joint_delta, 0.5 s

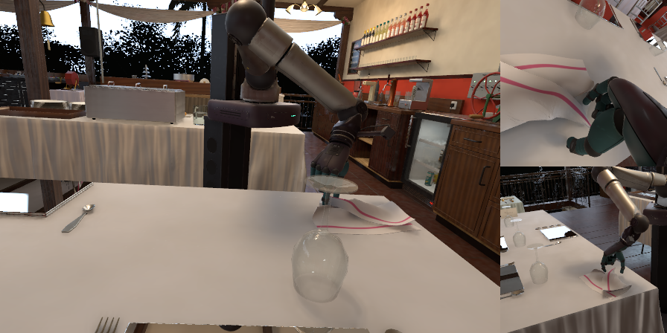R joints 56 74 60 110 69 -84 -39, 473 -171 24, 0 0 -100, 12 -99 0, 40, tips 15 9 124, 15 84 125, 6 44 74, -10 40 66, -21 39 59. Torso joints 674. Camera 773 -811 285, -65 71 -27, 73 68 6

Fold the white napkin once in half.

R497507494499489508503502t500499500i500501500m500500500r500500501l500500500
